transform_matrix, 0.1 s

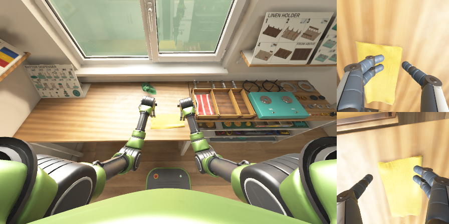R 583 -114 845, -5 0 -100, -100 3 5, 89, tips 0 -53 146, 12 52 147, -12 52 147. L 594 124 843, -7 -3 -100, 100 4 -7, 38, tips 0 28 145, 12 -27 147, -12 -27 146. Base. Head 0 58. Camera 103 0 1651, 53 0 -85, 0 -100 0
right matrix: -0.028 -0.999 -0.046 0.583 -1.000 0.028 0.004 -0.114 -0.003 0.046 -0.999 0.845; gripper: 0.089; thumb: 0.000 -0.053 0.146; index: 0.012 0.052 0.147; middle: -0.012 0.052 0.147
left matrix: -0.038 0.997 -0.066 0.594 0.999 0.036 -0.029 0.124 -0.027 -0.067 -0.997 0.843; gripper: 0.038; thumb: 0.000 0.028 0.145; index: 0.012 -0.027 0.147; middle: -0.012 -0.027 0.146
base: 0.000 0.000 0.000
head: -0.001 1.013

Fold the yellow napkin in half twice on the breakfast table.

right matrix: -0.010 -1.000 -0.021 0.552 -1.000 0.010 0.004 -0.115 -0.004 0.021 -1.000 0.839; thumb: 0.000 -0.054 0.146; index: 0.012 0.053 0.146; middle: -0.012 0.053 0.146
left matrix: -0.063 0.998 -0.031 0.592 0.997 0.061 -0.048 0.128 -0.046 -0.034 -0.998 0.854; thumb: 0.000 0.029 0.145; index: 0.012 -0.027 0.146
